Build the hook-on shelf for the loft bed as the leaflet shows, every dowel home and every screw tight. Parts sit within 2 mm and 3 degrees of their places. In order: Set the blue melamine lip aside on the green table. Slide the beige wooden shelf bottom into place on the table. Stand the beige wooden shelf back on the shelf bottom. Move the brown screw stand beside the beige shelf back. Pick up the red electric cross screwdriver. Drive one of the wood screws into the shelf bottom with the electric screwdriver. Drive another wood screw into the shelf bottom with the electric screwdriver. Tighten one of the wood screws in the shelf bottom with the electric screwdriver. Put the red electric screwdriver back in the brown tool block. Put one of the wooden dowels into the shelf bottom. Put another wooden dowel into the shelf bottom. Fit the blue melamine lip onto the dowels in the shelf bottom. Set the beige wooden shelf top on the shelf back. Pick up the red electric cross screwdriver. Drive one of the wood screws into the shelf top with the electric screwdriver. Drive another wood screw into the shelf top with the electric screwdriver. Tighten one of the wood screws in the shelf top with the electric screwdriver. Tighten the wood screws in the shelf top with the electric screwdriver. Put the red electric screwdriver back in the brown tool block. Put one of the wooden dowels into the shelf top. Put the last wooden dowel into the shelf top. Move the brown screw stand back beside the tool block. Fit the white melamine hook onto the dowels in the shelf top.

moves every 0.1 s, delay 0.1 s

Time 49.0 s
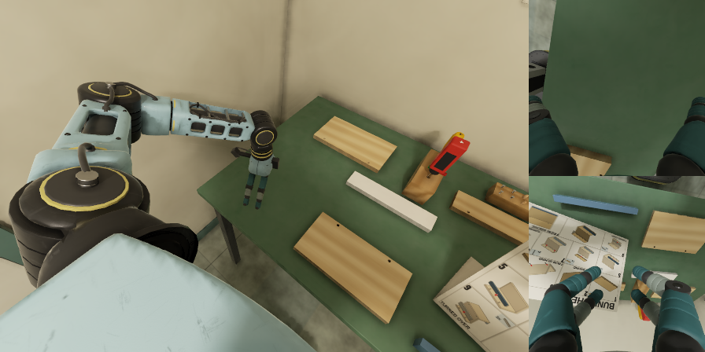C553 R607594254518594528416500554041t519472631i519528631m481528631r481472631e608561165 L497656362501600500532500595112t518595613i519405613m481406613r481595612e431571336 E542552

L449499546500487500500
L450499546500488501500e494494498
L451499546500488501500
L451500546501488501500
L451500545501488500500
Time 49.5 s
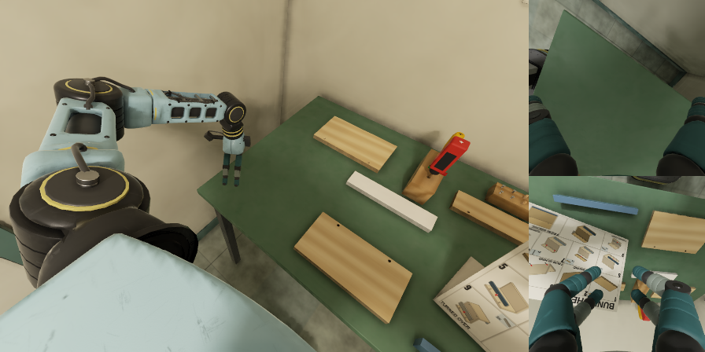C553 R607594254519594528416500554041t519472631i519528631m481528631r481472631e608561165 L476656382500600499514501599112t518595613i519405613m481406613r481595612e426568334 E542552

L456500538501489500500
L465499531501491500500
L478499518
hold
L498499501
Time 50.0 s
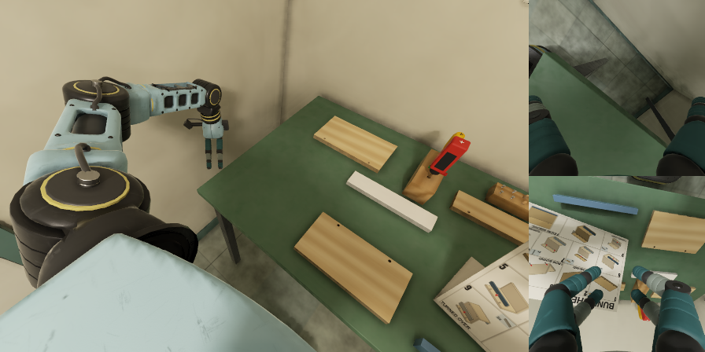C553 R607594254519594528416500554041t519472631i519528631m481528631r481472631e608561165 L459656398501600499499501600112t518595613i519405613m481406613r481595612e428570335 E542552

hold
hold
hold
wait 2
L501499498
hold
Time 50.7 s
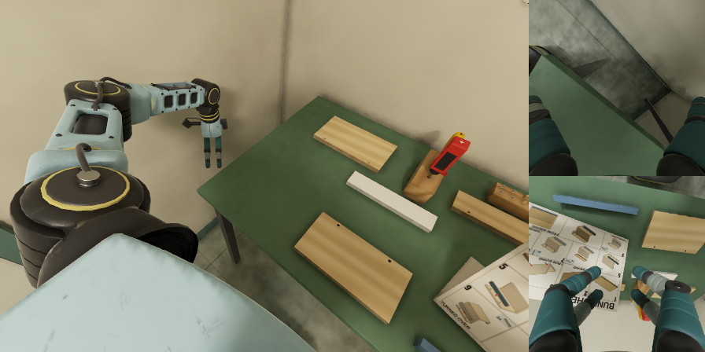C553 R607594254519594528416500554041t519472631i519528631m481528631r481472631e608561165 L459656398500600500499500600112t518595613i519405613m481406613r481595612e428570335 E542552

hold
hold
hold
B501502494
B504506483
B507512470
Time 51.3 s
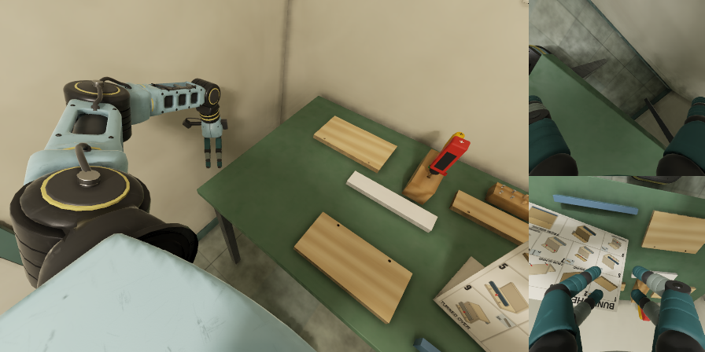C553 R607594254519594528416500554041t519472631i519528631m481528631r481472631e608561165 L459656398500600500499500600112t518595613i519405613m481406613r481595612e428570335 E542552

B510516458
B512520448
B515524438
B517527430
B518529423
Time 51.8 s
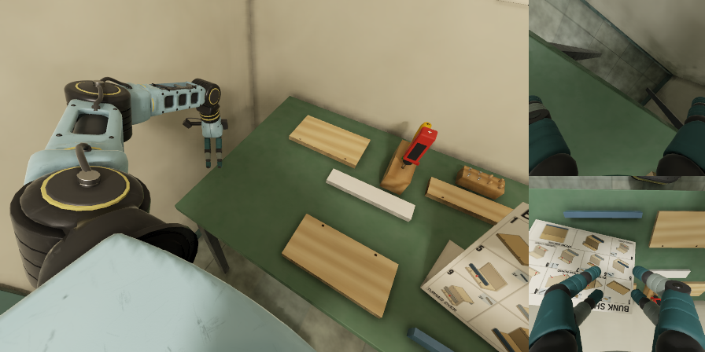C553 R607594255518594528416500554041t519472631i519528631m481528631r481472631e608561166 L459656398500600500499500600112t518595613i519405613m481406613r481595612e429570335 E542552

B519530420
B520531417
B521531417
B520530419
B519529423
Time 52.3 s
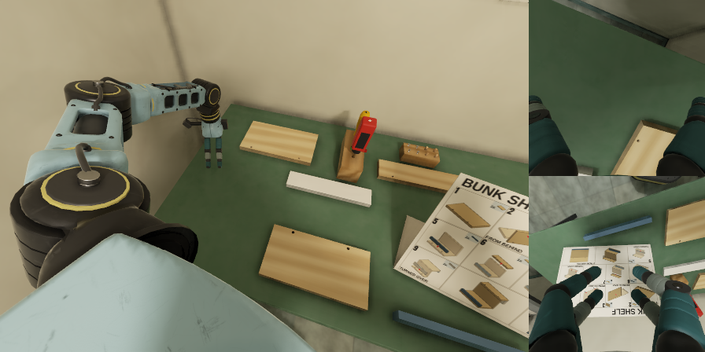C553 R607594254519594528416500554041t519472631i519528631m481528631r481472631e606561164 L459656398500600500499500600112t518595613i519405613m481406613r481595612e431570338 E542552

B517527428
B515524436
B513520446
B510516456
B507512468
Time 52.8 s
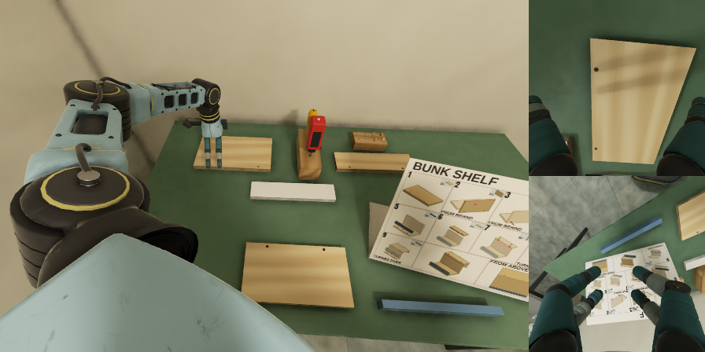C553 R607594254519594528416500554041t519472631i519528631m481528631r481472631e607560164 L459656398500600500499500600112t518595613i519405613m481406613r481595612e430570336 E542552

B504508480
hold
hold
hold
hold
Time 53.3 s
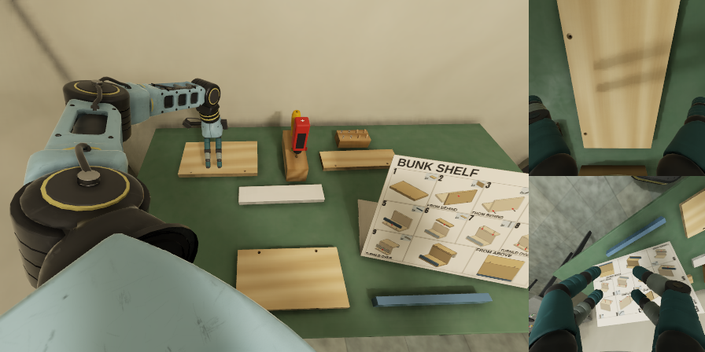C553 R607594254519594528416500554041t519472631i519528631m481528631r481472631e608560165 L459656398500600500499500600112t518595613i519405613m481406613r481595612e428570334 E542552

hold
hold
hold
hold
hold
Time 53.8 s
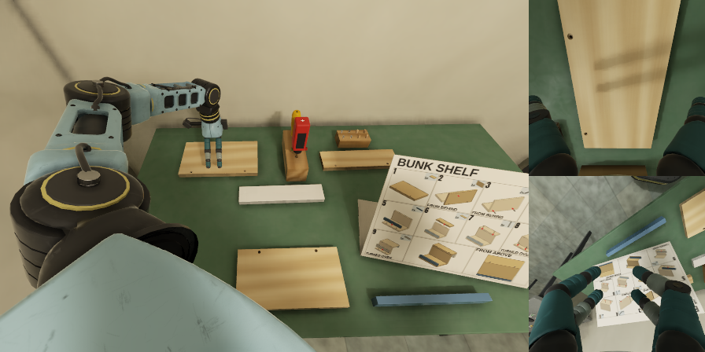C553 R607594254519594528416500554041t519472631i519528631m481528631r481472631e608561165 L459656398500600500499500600112t518595613i519405613m481406613r481595612e428570335 E542552

L500499500
L501498501
hold
hold
hold
L499505499501499501500
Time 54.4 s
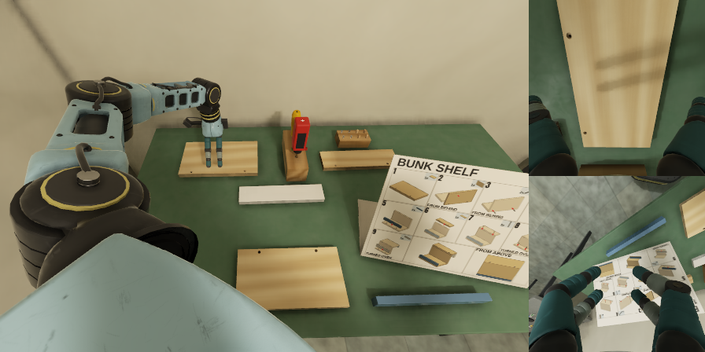C553 R607594254519594528416500554041t519472631i519528631m481528631r481472631e608561165 L459656399500600500499500600112t518595613i519405613m481406613r481595612e429570335 E542552

L499511499
L499518499
L499522500
L500523499
L500522499
